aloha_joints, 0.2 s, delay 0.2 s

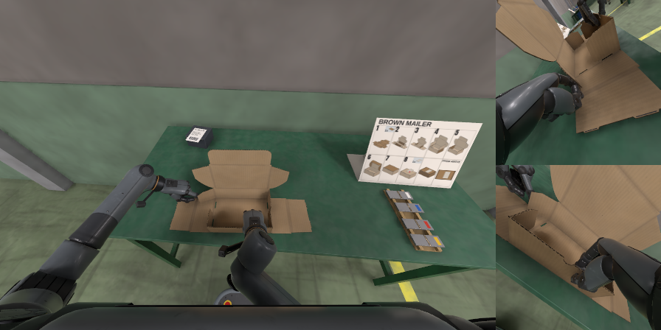R joints -17 13 -59 121 -39 -75 54, 352 -6 58, 7 0 -100, 100 1 7, 0, tips 17 38 123, 24 51 124, 6 52 124, -13 51 121. L joints 8 43 -13 93 85 -72 -71, 496 267 11, 3 -13 -99, -20 97 -13, 0, tips 35 -77 94, 30 -110 121, 6 -40 65, -13 -37 59. Torso joints 765. Base. Head 0 49. Camera 128 0 667, 66 0 -75, 0 -100 0
[0.139, 0.752, -0.230, 1.617, 1.489, -1.263, -1.240, 0.00, 0.035, -0.077, 0.094, 0.030, -0.110, 0.121, 0.006, -0.040, 0.065, -0.013, -0.037, 0.059, -0.298, 0.234, -1.022, 2.107, -0.689, -1.305, 0.939, 0.00, 0.017, 0.038, 0.123, 0.024, 0.051, 0.124, 0.006, 0.052, 0.124, -0.013, 0.051, 0.121, 0.765, 0.000, 0.000, 0.000, -0.002, 0.852]

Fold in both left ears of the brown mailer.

[0.064, 0.761, -0.218, 1.711, 1.460, -1.223, -1.178, 0.00, 0.036, -0.077, 0.095, 0.030, -0.109, 0.121, 0.006, -0.040, 0.065, -0.013, -0.037, 0.060, -0.298, 0.235, -1.021, 2.099, -0.685, -1.302, 0.941, 0.00, 0.023, 0.066, 0.110, 0.022, 0.032, 0.115, 0.006, 0.048, 0.122, -0.013, 0.048, 0.120, 0.765, 0.000, 0.000, 0.000, -0.005, 0.854]
